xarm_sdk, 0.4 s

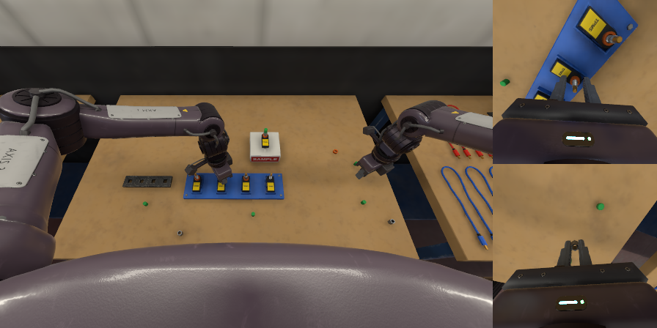R 450 -414 68, 0 0 -100, 41 -91 0, 13. L 450 90 48, 0 0 -100, 87 50 0, 32. Base. Head 0 60. Camera 124 -3 702, 50 0 -86, 0 -100 0
right.set_servo_cartesian([450.2, -414.0, 68.3, -179.9, -0.1, 24.2])
right.set_gripper_position(102)
left.set_servo_cartesian([449.7, 90.0, 47.8, -179.9, -0.1, 120.1])
left.set_gripper_position(250)
base.move(0.0, 0.0, 0.0)
head.move(0.0, 59.6)

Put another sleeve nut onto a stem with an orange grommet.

right.set_servo_cartesian([450.4, -332.5, 116.6, -179.7, 0.1, 46.6])
right.set_gripper_position(2)
left.set_servo_cartesian([436.9, 112.0, 71.2, -180.3, 0.0, 126.4])
head.move(0.2, 59.5)
